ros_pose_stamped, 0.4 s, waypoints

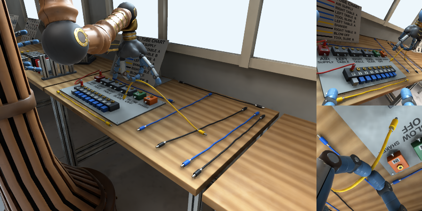R 369 -249 164, 1 -9 -100, 99 14 0, 0, tips 0 -9 164, 132 0 167, 0 10 165, -135 0 165. L 122 296 244, 84 -55 2, -19 -26 95, 195, tips 0 110 179, 110 0 179, 0 -109 179, -109 0 179. Camera -221 -1006 505, 63 64 -44, 72 -70 0
right_pose: {position: {x: 0.3693, y: -0.2488, z: 0.1639}, orientation: {x: 0.654, y: 0.755, z: -0.031, w: 0.036}}
right_gripper: {position: 0.0000}
right_thumb: {thumb_x: 0.0000, thumb_y: -0.0091, thumb_z: 0.1644}
right_index: {index_x: 0.1315, index_y: 0.0000, index_z: 0.1673}
right_middle: {middle_x: 0.0001, middle_y: 0.0099, middle_z: 0.1646}
right_ring: {ring_x: -0.1354, ring_y: -0.0001, ring_z: 0.1647}
left_pose: {position: {x: 0.1219, y: 0.2963, z: 0.2444}, orientation: {x: 0.664, y: 0.228, z: 0.438, w: 0.562}}
left_gripper: {position: 0.1954}
left_thumb: {thumb_x: 0.0000, thumb_y: 0.1098, thumb_z: 0.1786}
left_index: {index_x: 0.1101, index_y: 0.0000, index_z: 0.1786}
left_middle: {middle_x: 0.0000, middle_y: -0.1094, middle_z: 0.1794}
left_ring: {ring_x: -0.1093, ring_y: 0.0000, ring_z: 0.1793}

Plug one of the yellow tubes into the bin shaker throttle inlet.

right_pose: {position: {x: 0.3753, y: -0.2589, z: 0.1600}, orientation: {x: 0.650, y: 0.750, z: -0.082, w: 0.093}}
right_gripper: {position: 0.0004}
right_thumb: {thumb_x: 0.0000, thumb_y: -0.0032, thumb_z: 0.1599}
right_index: {index_x: 0.1352, index_y: 0.0000, index_z: 0.1652}
right_middle: {middle_x: 0.0002, middle_y: 0.0018, middle_z: 0.1590}
right_ring: {ring_x: -0.1389, ring_y: -0.0001, ring_z: 0.1606}
left_pose: {position: {x: 0.1221, y: 0.2963, z: 0.2445}, orientation: {x: 0.664, y: 0.228, z: 0.437, w: 0.563}}
left_thumb: {thumb_x: 0.0000, thumb_y: 0.1103, thumb_z: 0.1787}
left_index: {index_x: 0.1102, index_y: 0.0000, index_z: 0.1785}
left_middle: {middle_x: 0.0000, middle_y: -0.1098, middle_z: 0.1792}
left_ring: {ring_x: -0.1099, ring_y: 0.0000, ring_z: 0.1795}
